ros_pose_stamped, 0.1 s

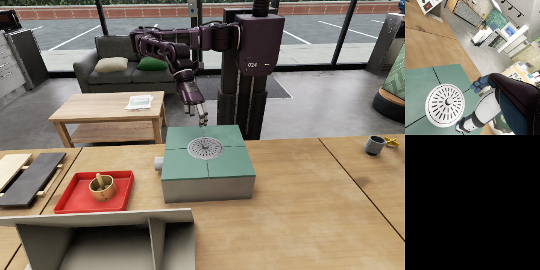R 418 -286 211, 1 0 -100, 92 40 1, 67, tips 12 -1 105, 20 79 106, 5 79 106, -8 34 54, -18 33 49. Base. Camera 1027 -313 567, -82 6 -57, 8 100 -1
pose: {position: {x: 0.4176, y: -0.2858, z: 0.2110}, orientation: {x: 0.548, y: 0.836, z: 0.002, w: 0.003}}
gripper: {position: 0.0672}
thumb: {thumb_x: 0.0124, thumb_y: -0.0005, thumb_z: 0.1049}
index: {index_x: 0.0204, index_y: 0.0794, index_z: 0.1057}
middle: {middle_x: 0.0054, middle_y: 0.0791, middle_z: 0.1056}
ring: {ring_x: -0.0079, ring_y: 0.0337, ring_z: 0.0542}
little: {little_x: -0.0177, little_y: 0.0332, little_z: 0.0494}
base: {forward: 0.0000, left: 0.0000, turn_left: 0.000}

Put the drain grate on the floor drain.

pose: {position: {x: 0.4129, y: -0.2948, z: 0.2319}, orientation: {x: 0.554, y: 0.833, z: 0.001, w: 0.001}}
gripper: {position: 0.0797}
thumb: {thumb_x: 0.0125, thumb_y: -0.0066, thumb_z: 0.1050}
index: {index_x: 0.0194, index_y: 0.0854, index_z: 0.1057}
middle: {middle_x: 0.0053, middle_y: 0.0864, middle_z: 0.1055}
ring: {ring_x: -0.0079, ring_y: 0.0338, ring_z: 0.0556}
little: {little_x: -0.0173, little_y: 0.0334, little_z: 0.0493}
base: {forward: 0.0000, left: -0.0002, turn_left: 0.000}
